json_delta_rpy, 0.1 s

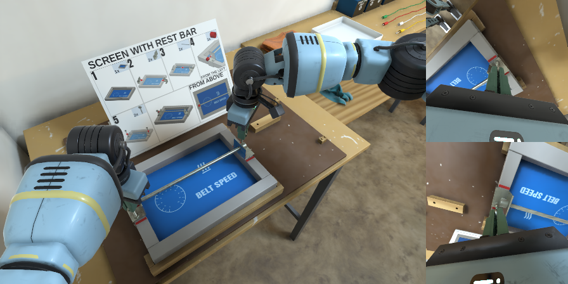R 576 14 985, 0 0 -100, -50 87 0, 4. L 544 353 987, 0 0 -100, 77 64 0, 3. Base. Camera 210 339 1532, 54 -34 -77, -55 -84 -2

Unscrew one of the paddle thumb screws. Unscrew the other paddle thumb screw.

{"right": {"grip": 0.34}, "left": {"grip": 0.33}}
